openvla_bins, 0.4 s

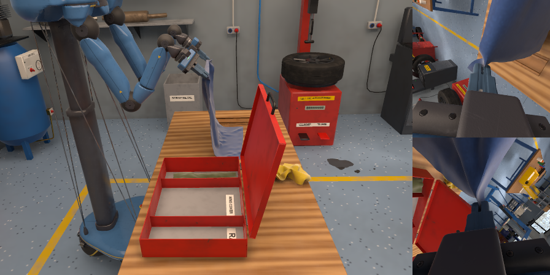R -5 -285 1442, 77 58 27, 51 -81 29, 2. L 3 -434 1742, 77 57 27, -63 68 37, 2. Base. Camera 834, -4 -89 -45

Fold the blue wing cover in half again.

78 170 150 137 128 144 8 76 167 150 129 121 141 12 128 128 128
